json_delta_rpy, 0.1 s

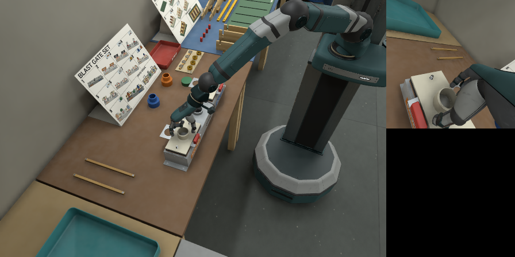R 650 -459 928, 13 8 -99, 63 -78 2, 46, tips 15 5 124, 15 89 126, 7 43 74. Base. Camera 1214 -51 1801, -53 -34 -78, -49 87 -4

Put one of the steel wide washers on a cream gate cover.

{"arm": {"position": {"x": -6.6, "y": -2.3, "z": 3.0}, "rotation": {"roll": 0.0, "pitch": 0.0, "yaw": -0.5}, "grip": 0.49}}
